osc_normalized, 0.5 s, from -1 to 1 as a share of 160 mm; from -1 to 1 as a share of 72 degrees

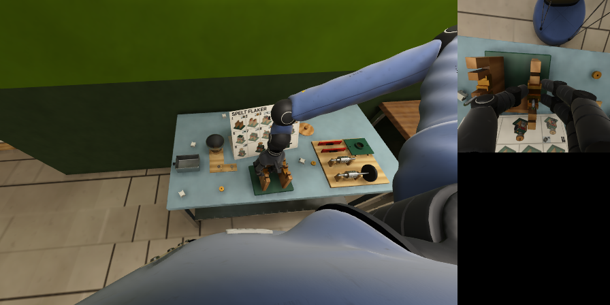R 458 -277 145, 0 0 -100, 8 100 0, 20, tips 0 -21 176, 15 22 178, -15 22 178. Base. Camera 125 -22 897, 53 -11 -84, -20 -98 0

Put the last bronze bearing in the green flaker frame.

[0.002, 0.002, -0.053, 0.000, 0.000, 0.000, 0.93, 0.000, 0.000, 0.000, 0.000, 0.000, 0.000, 0.000, 0.000, 0.000, 0.000, 0.000, 0.000]
